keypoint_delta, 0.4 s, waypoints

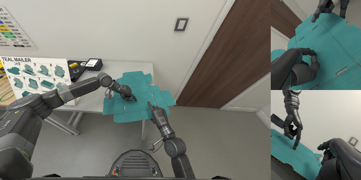R 94 509 279, -24 64 73, -20 -77 61, 72, tips 15 -13 123, 16 105 124, 6 43 74, -10 40 66, -22 39 60. L -61 523 372, 1 100 1, -99 1 -16, 0, tips 33 -78 95, 29 -110 121, 6 -40 64, -10 -38 59, -22 -37 55. Base. Camera 1383, 0 75 67, 100 0 0

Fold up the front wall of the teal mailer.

R500499500500497503502504498t500501501i500500500m500500501r500500500l500500500 L500504499498501501498501501t500500500i500500500m500500500r500500500l500500500 B500500500
